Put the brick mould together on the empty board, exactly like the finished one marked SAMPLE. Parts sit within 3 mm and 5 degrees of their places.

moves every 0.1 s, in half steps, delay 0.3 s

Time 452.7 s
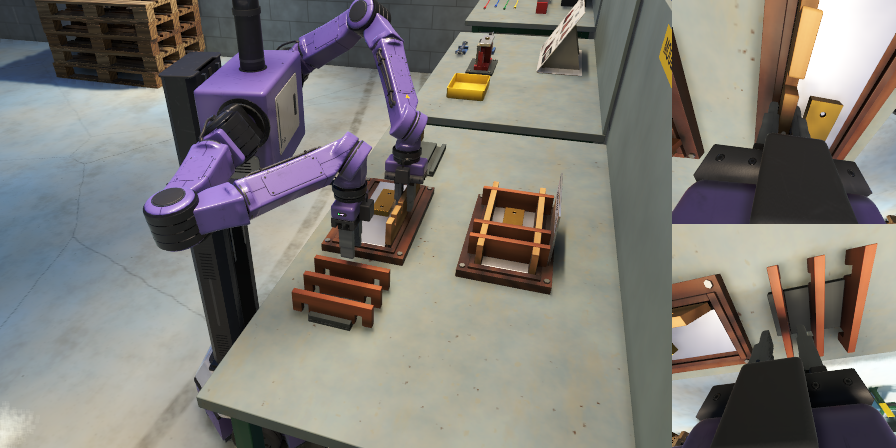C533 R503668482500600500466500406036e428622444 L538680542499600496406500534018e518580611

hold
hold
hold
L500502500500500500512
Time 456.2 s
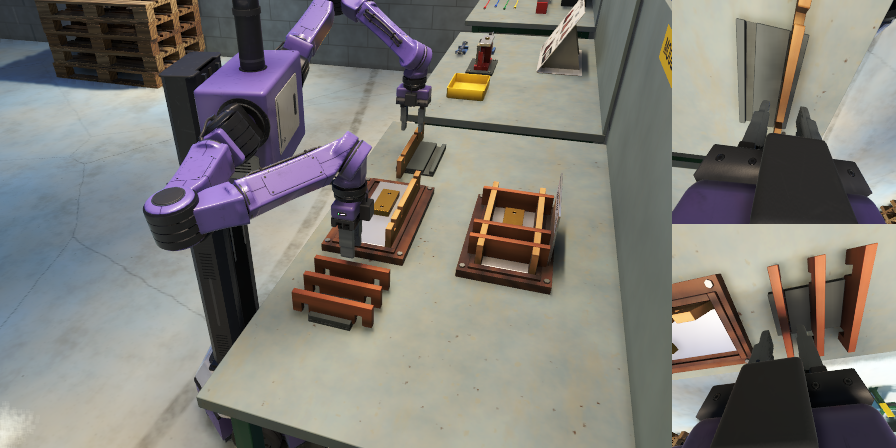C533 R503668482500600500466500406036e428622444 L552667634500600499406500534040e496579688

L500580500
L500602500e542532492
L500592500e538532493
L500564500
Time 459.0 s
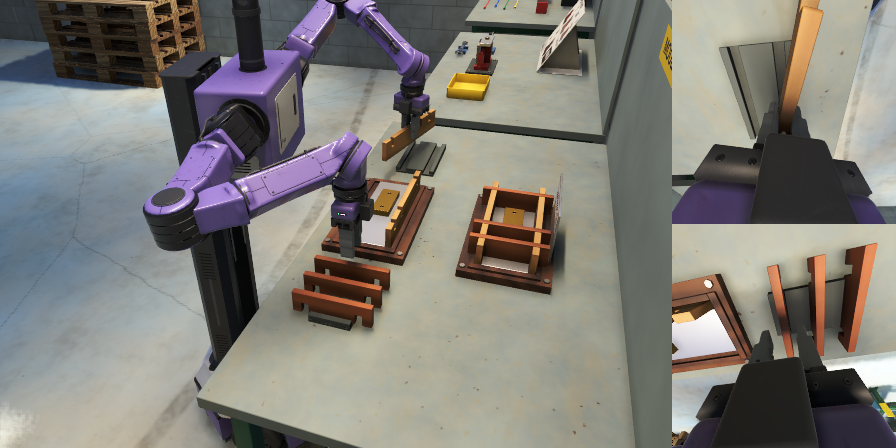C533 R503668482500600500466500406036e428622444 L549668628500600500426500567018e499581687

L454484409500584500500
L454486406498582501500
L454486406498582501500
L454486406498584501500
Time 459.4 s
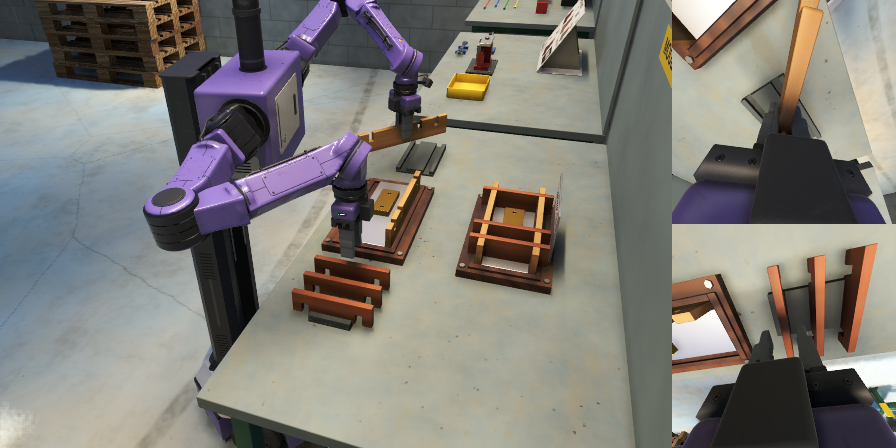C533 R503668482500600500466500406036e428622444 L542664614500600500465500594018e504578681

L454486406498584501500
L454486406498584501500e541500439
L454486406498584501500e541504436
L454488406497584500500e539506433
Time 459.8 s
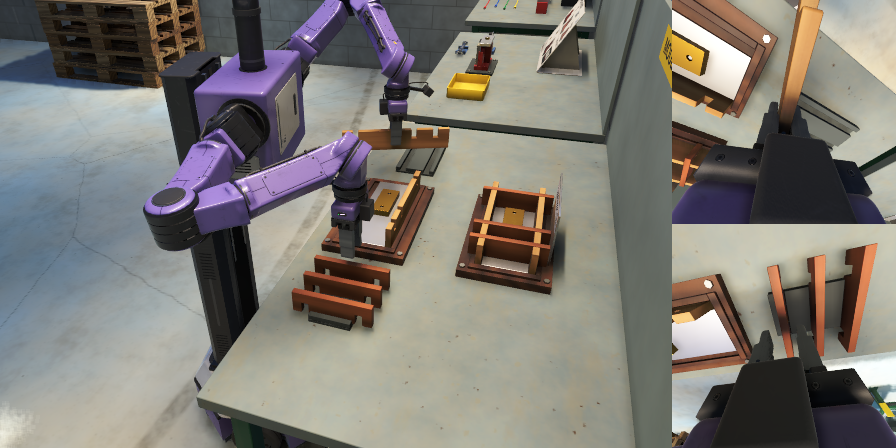C533 R503668482500600500466500406036e428622444 L535662599500600501511499599018e510576672

L454488406497584500500e537506430
L454486406497582500500e536508426
L454486406500582500500e535512421
L454488406500582500500e532514418
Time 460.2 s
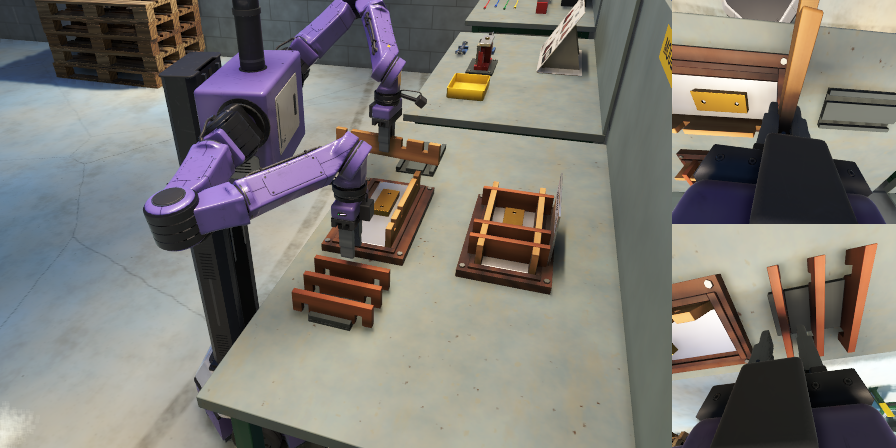C533 R503668482500600500466500406036e428622444 L527660584500600501555499584018e517576661

L454494406500584500500
L454504406498584501500
L456522412498584501500
L461542421498584501500
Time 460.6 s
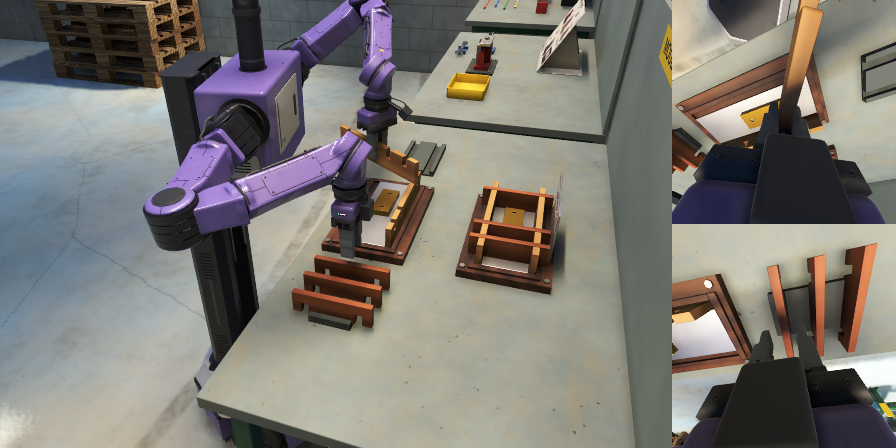C533 R503668482500600500466500406036e428622444 L520658570500600501586499551018e522578647

L469564438498584501500
L478580453497580500500
L486584473497568500500e531578465
L493576488497550500500
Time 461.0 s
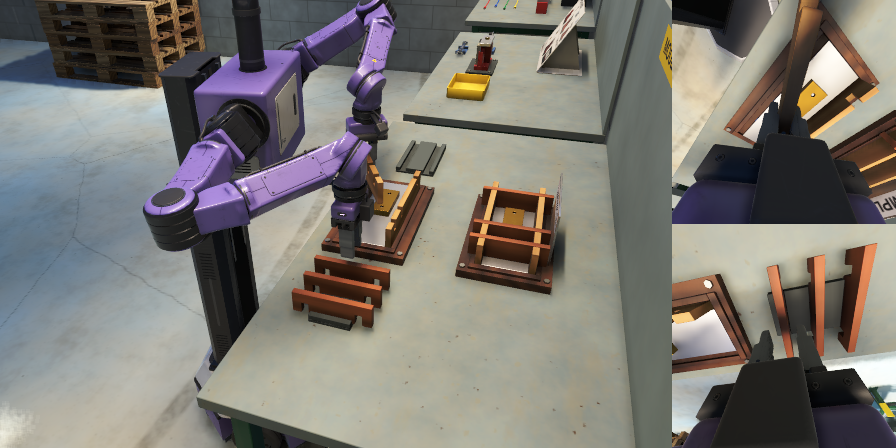C533 R503668482500600500466500406036e428622444 L513662556500600501600500506018e526585634

L498552497498530501500
L500528500500514500500
hold
hold
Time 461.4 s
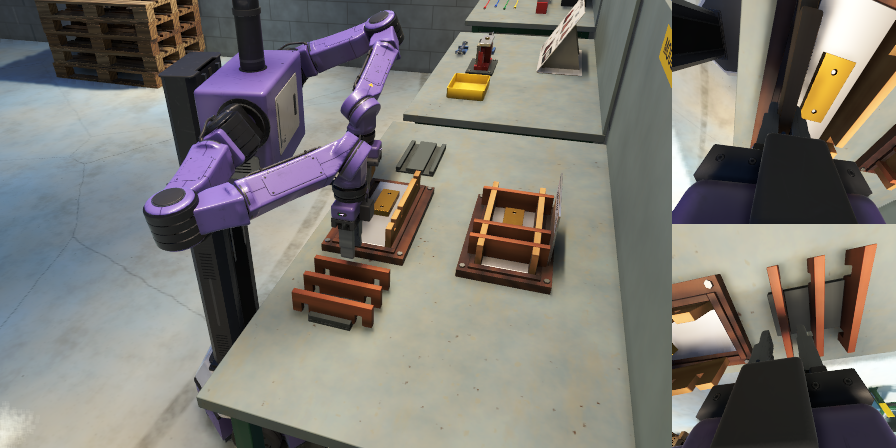C533 R503668482500600500466500406036e428622444 L511674551500600500595500469018e531596629

hold
hold
R500536500 L499502498496500501500
R500570500 L499506496491500502500
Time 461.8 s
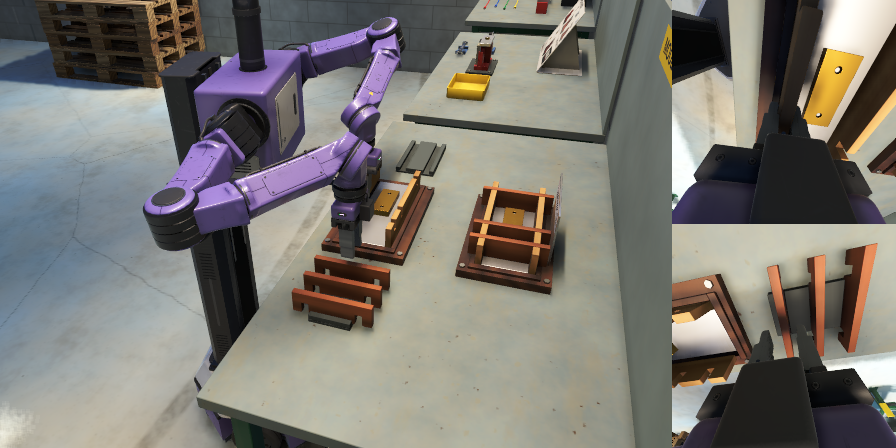C533 R503668482500600500466500406036e428622444 L511676551500600501594500466018e531597629

R498592501 L499512496
R500584500 L499516498
R498562501500500500500 L501514504
R500540500 L502510509
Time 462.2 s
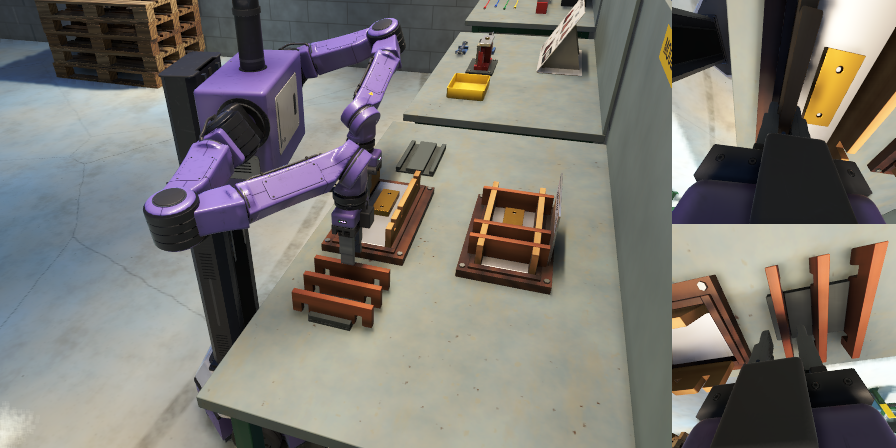C533 R503677482500600500466500406036e428623444 L511677551499600497594500466018e531598630

L502508509503500500500
L502510506504500499500
L500512500506500498500
R500500500 L499514498506500498500
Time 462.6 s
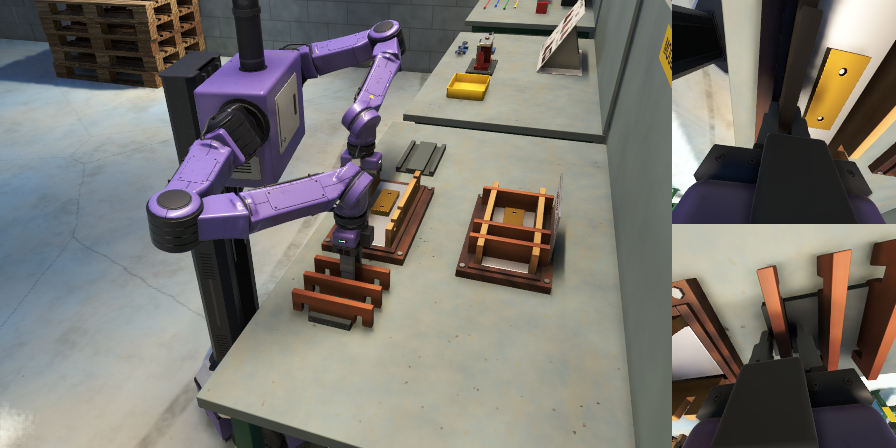C533 R503685482500600500466500406036e428623444 L511679551499600497594500466018e532599631

hold
hold
L500502500
hold
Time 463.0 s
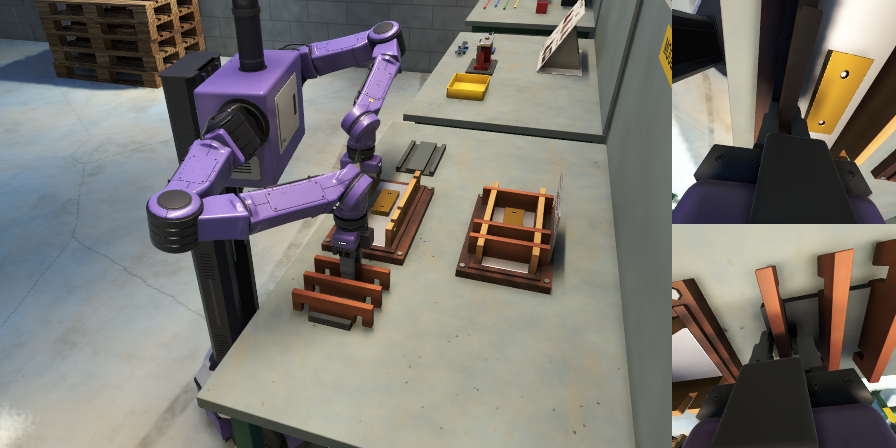C533 R503685482500600500466500406036e428623444 L511681551500600500594500466018e531599628

hold
R500500500500500500464 L500502500500500500512
hold
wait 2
L500500500
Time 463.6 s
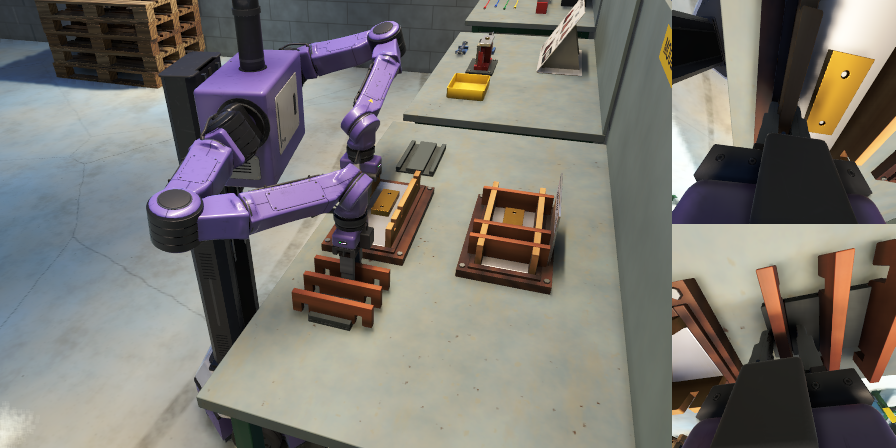C533 R503685482500600500466500406018e428623444 L511681551500600500594500466030e531599628

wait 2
R500478500 L500456500
R502456503 L504414505e488456520
R515422522 L517390528e486446550
R526404549 L533400558e488458581
R539404581498500501500 L552428589
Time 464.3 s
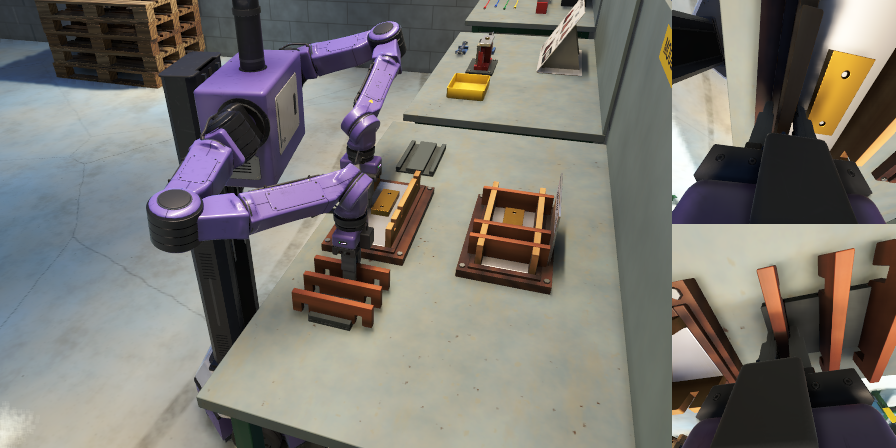C533 R503684482500600500466500406018e428623444 L511679551500600500594500466030e531596629

R545416608 L569452609
R540428624 L576470618
R533436632e626410527 L577480623501500502530
R524454634 L574482622
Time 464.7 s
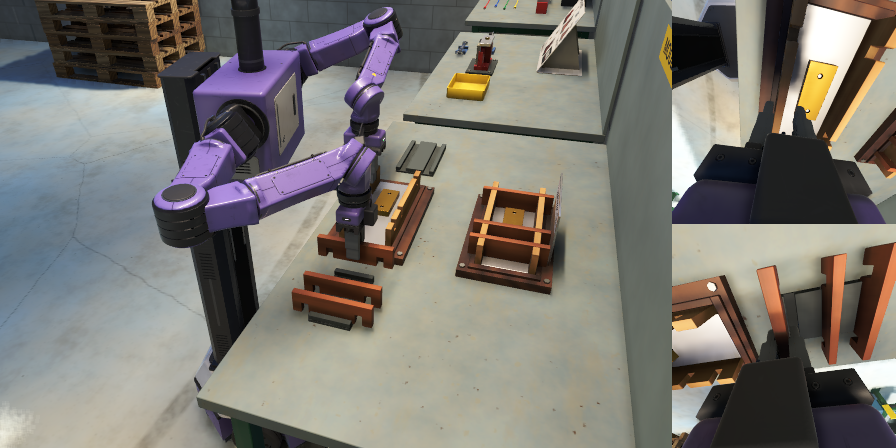C533 R507670489500600500466500406018e440614443 L516664560501600500594499466030e529591644

R519476628 L574484622e465530620
R513512597 L574484622e465558614
R509538559 L574486622e468592607
R504540525 L576486621e467616597
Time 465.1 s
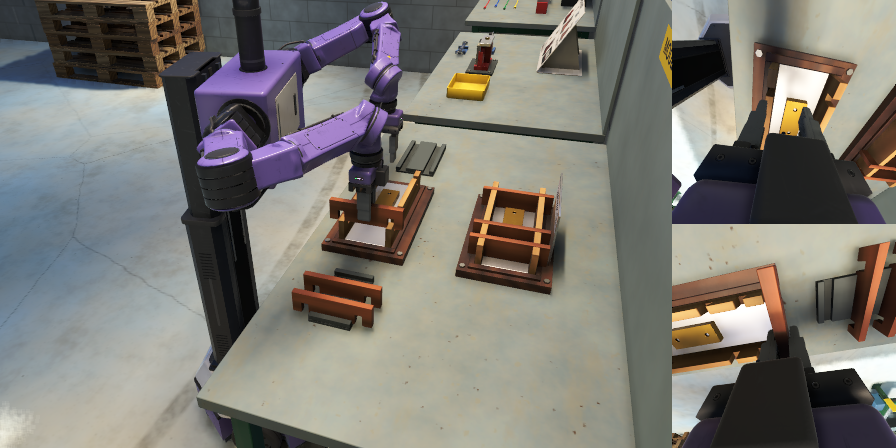C533 R513660510500600499465499406018e460600448 L528660579500600499594500466060e524593665

L576486621e465622581
R500510500e502502499 L577486623e463618565
Re500498500 L577486626e461610551
L574488625e463596537
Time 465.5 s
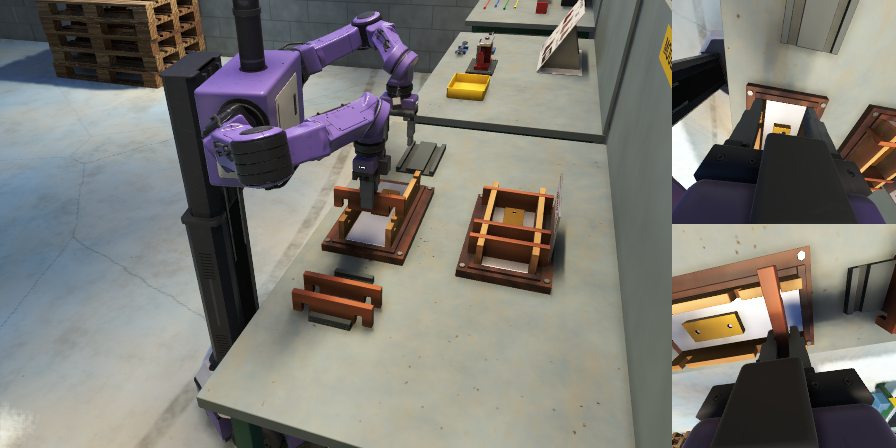C533 R515665520500600499466499406018e467599451 L540657598500600499594500465060e519609681

L570488618e469580525
L560490598e475558517
L547492575e485542507
L529496549
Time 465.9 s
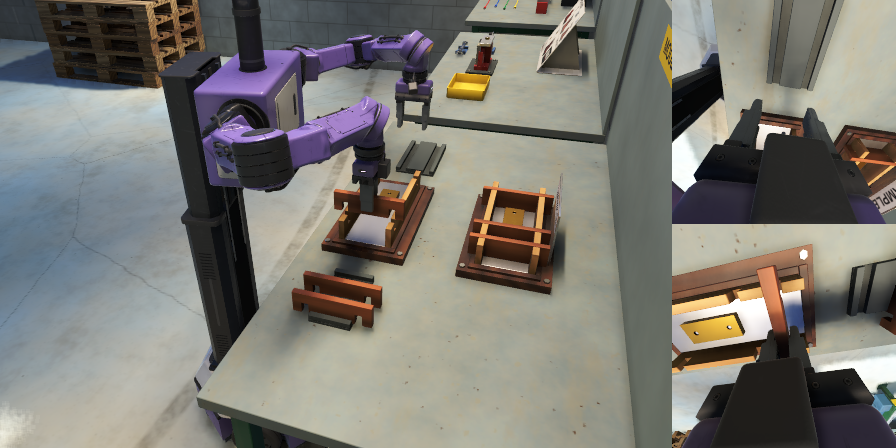C533 R514665520500600500466500406018e467598451 L552654617500600499594500465060e513625688

hold
hold
L501502502502500499500
hold
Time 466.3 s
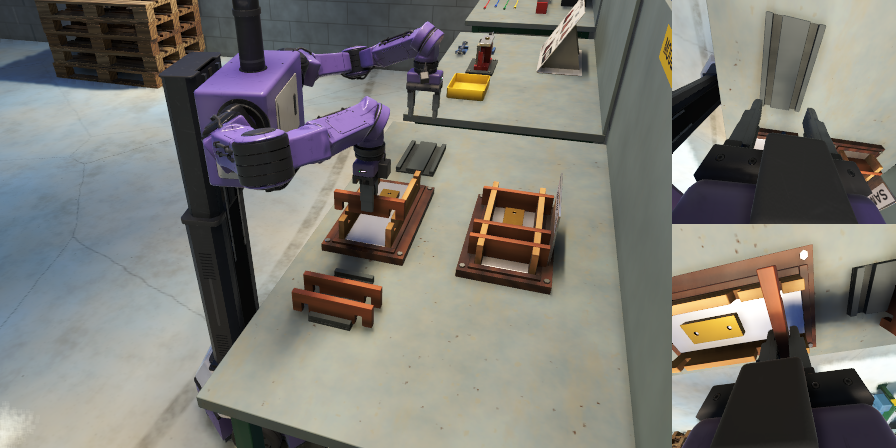C533 R515665520500600500466500406018e468598451 L559653628500600499594500466060e511630689

hold
L500500500
R500510500
R500530500
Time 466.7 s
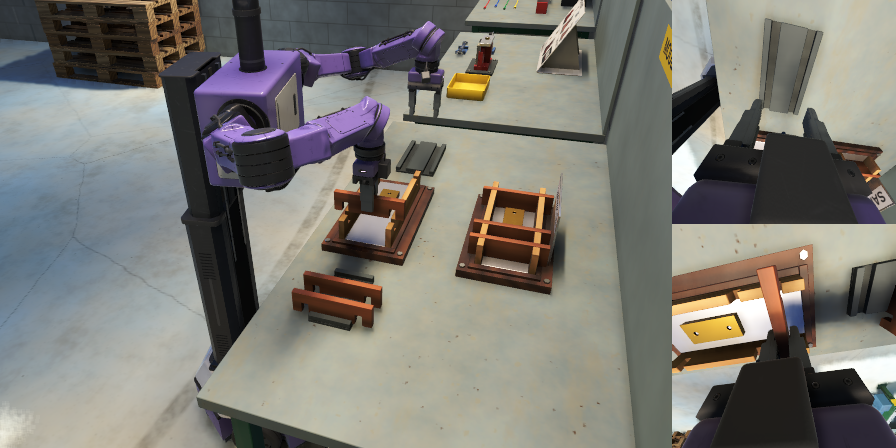C533 R515665520500600500466500406018e468598451 L560653629500600500594500466060e511631689

R500544500
R500544500
R500538500
R500532500
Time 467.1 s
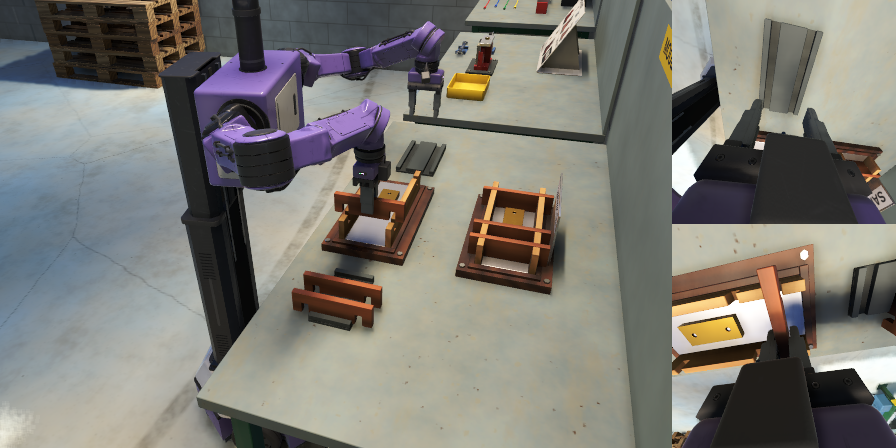C533 R515669520500600500466499406018e468599451 L560653629500600500594500466060e511631689

R500534500
R500540500e510522500
R500538500
R500528500
